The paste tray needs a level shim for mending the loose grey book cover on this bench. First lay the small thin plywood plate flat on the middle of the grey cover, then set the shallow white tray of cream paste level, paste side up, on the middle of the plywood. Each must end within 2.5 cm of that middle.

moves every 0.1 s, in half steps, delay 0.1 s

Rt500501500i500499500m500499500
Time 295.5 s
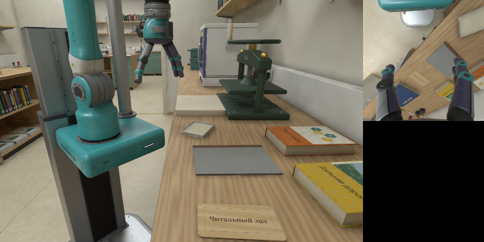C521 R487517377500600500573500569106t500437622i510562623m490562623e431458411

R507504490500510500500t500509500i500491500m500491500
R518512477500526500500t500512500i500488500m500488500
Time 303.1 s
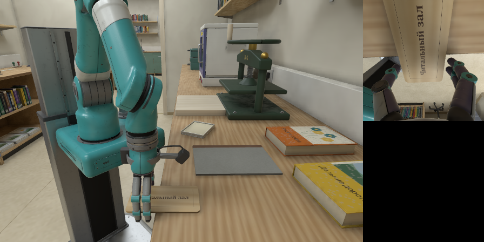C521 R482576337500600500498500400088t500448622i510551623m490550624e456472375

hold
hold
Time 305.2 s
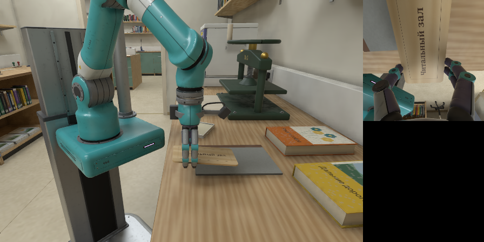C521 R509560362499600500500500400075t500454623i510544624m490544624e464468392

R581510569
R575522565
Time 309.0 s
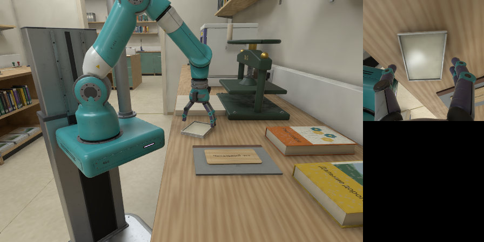C521 R516570430500600500588500453103t500440622i510558624m490558624e469469419

R500530500
R500516500
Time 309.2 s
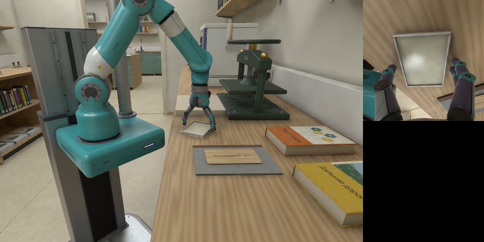C521 R516573430500600500588500453103t500440622i510558624m490558624e471470420

R500506500
hold
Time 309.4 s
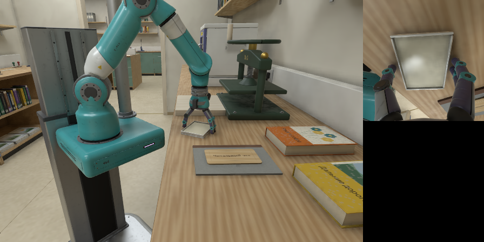C521 R517574430500600500588500453103t500440622i510558624m490558624e471471420

hold
Rt500505500i500497500m500497500
Rt500512500i500489500m500489500
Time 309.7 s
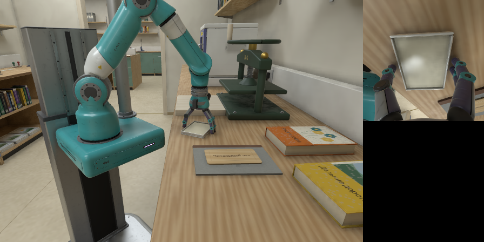C521 R516574430500600500588500453101t500441622i510557624m490557624e471471420

Rt500512500
Rt500509499i500490499m500490499
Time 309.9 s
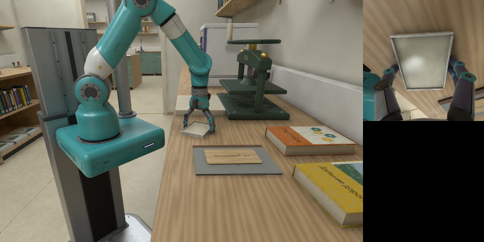C521 R516574430500600500588500453087t500449622i510550624m490550624e471471420

Rt500501501i500501500m500500501
Rt500505502i500496501m500495501
Rt500514503i500490502m500489502
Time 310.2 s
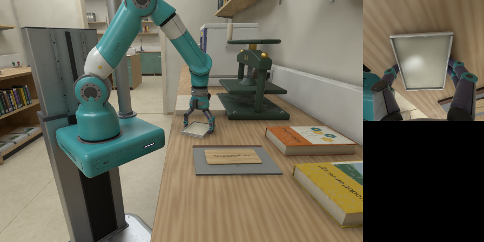C521 R516574430500600500588500453087t500449623i510551623m490551624e471471420

Rt500516502i500487502m500486501
R500498500t500518501i500485501m500484501
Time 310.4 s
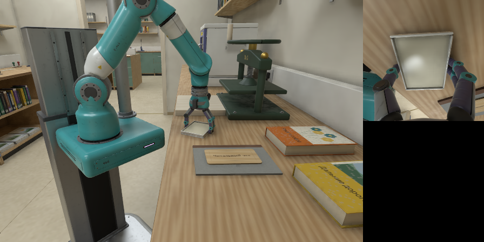C521 R516574430500600500588500453085t500450623i510549624m490549624e471471420

R500484500t500518500
R501466497499502498500
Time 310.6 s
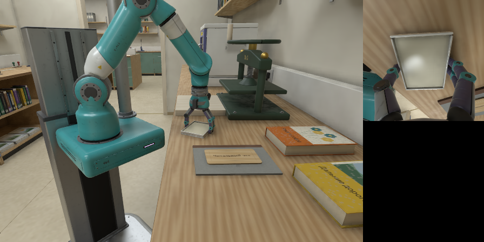C521 R517573430500600500588500453084t500450623i510549624m490549624e471470420

R505442482500516500500
R513428461500532500500
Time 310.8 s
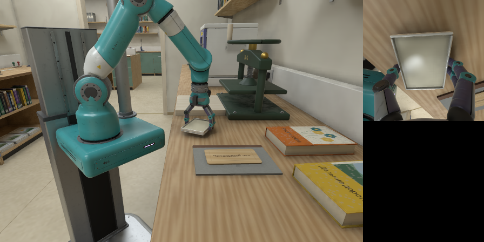C521 R517567429500600500586500449084t500450623i510549624m490549624e468468418

R526448431500546500500
R535476406498554501500
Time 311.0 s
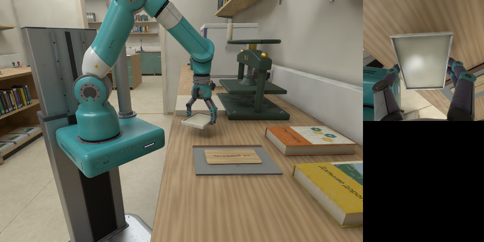C521 R520561422500600501576500436084t500450623i510549624m490549624e466467415

R539494395498556501500
R538498393500558500500
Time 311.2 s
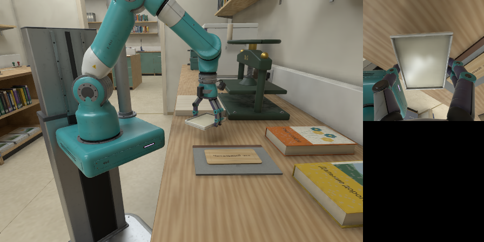C521 R524560411500600500561500421084t500450623i510549624m490549624e468468411

R538498393500558500500
R540500392497558499500
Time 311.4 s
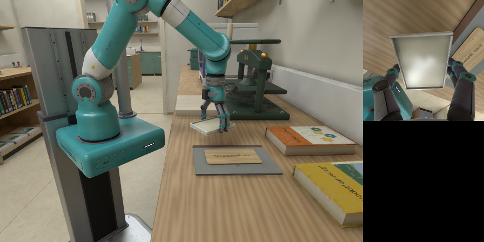C521 R528560400500600501543501410084t500450623i510549624m490549624e472470406

R540506392497558499500
R535514401498554501500
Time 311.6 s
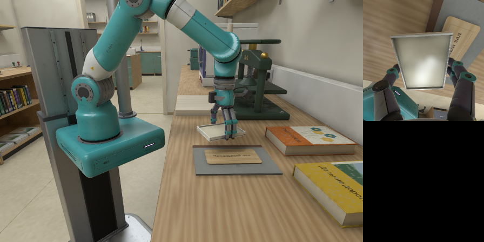C521 R533561388500600501522501402084t500450623i510549624m490549624e476474401

R525534428498542501500
R515552460497526499500
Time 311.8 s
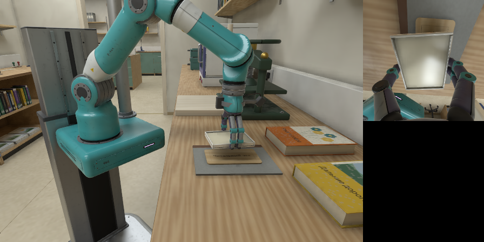C521 R536564380499600501506501400084t500450623i510549624m490549624e480478396

R506546484
R500528496
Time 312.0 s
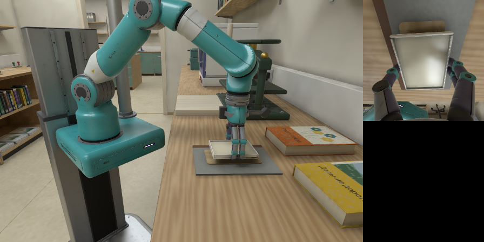C521 R536570378499600500501500400084t500450623i510549624m490549624e482481395

R500512500
hold
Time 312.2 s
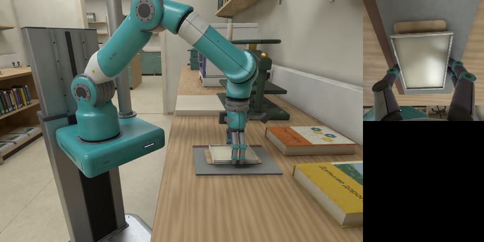C521 R536571378500600500501500400084t500450623i510549624m490549624e482481395

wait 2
Rt500509501i500493501m500492501
Rt500499500i500500501m500500501
Rt500499500i500502500m500502500
Rt500497500i500503500m500503500
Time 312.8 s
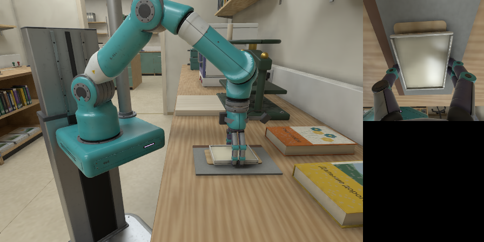C521 R537571378500600500501500400089t500448623i510551624m490551624e482481395

Rt500497500i500503500m500503500
Rt500491500i500508500m500508500
Rm500508500
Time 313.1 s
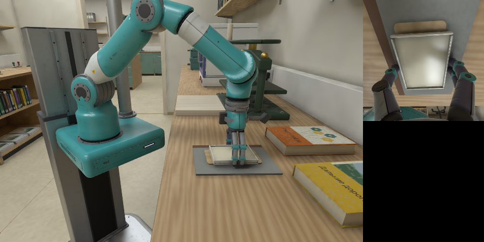C521 R537571378500600500501500400096t500444623i510555624m490555624e482481395

R500498500i500506499m500506499
R500482500
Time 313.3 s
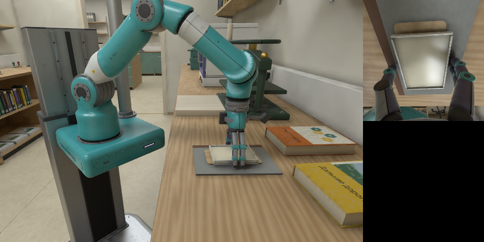C521 R537571378500600500501500400106t500439623i510559624m490560624e482481395

R498464501
R494440501
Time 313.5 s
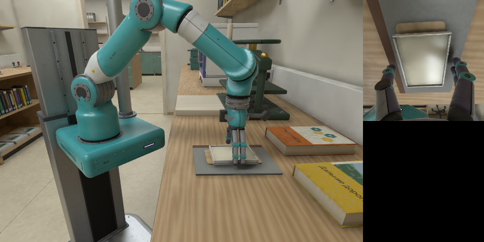C521 R536567378500600500501500400106t500439623i510560623m490560623e481480395

R488422503
R474418510
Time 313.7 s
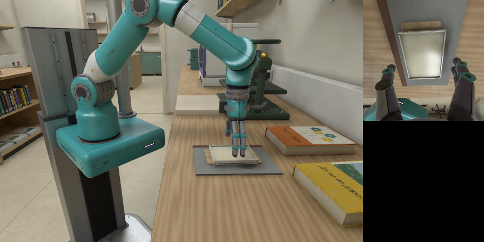C521 R535559378500600500501500400106t500439623i510560623m490560623e477476396

R461426515
R462446517
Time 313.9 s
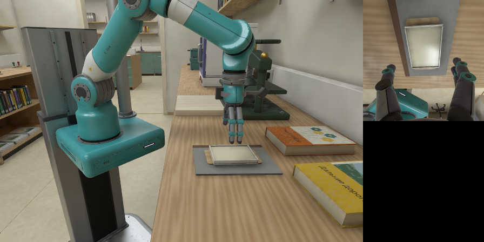C521 R531551380501600499501499400106t500439623i510560623m490561623e472472398

R471468513
R485486505
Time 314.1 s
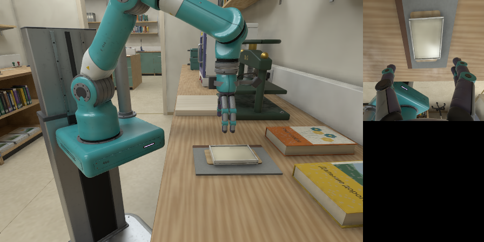C521 R528547381500600499501499400106t500439623i510560623m490561623e468469400

hold
R500500500
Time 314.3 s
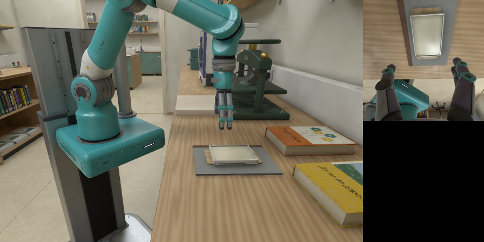C521 R527546381500600499501499400106t500439623i510560623m490561623e467469400

hold
hold
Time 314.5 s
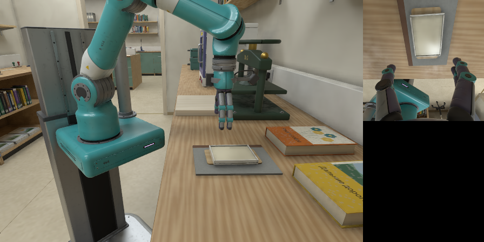C521 R527546381500600500501500400106t500439623i510560623m490561623e467469400

hold
hold
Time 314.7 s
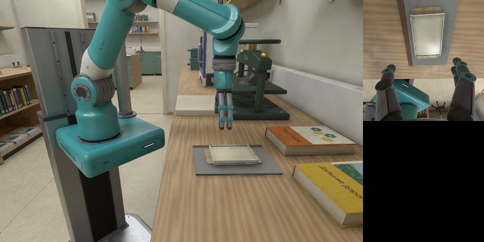C521 R527546381500600500501500400106t500439623i510560623m490561623e468469400

hold
hold
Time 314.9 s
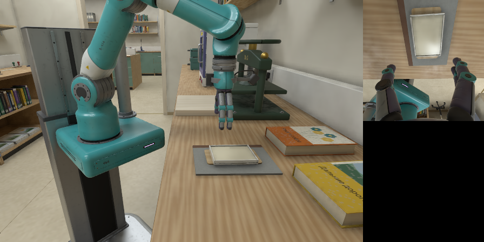C521 R527546381500600500501500400106t500439623i510560623m490561623e468469400

hold
hold
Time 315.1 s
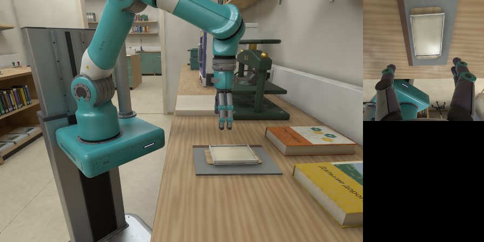C521 R527546381500600500501500400106t500439623i510560623m490561623e468469400

done
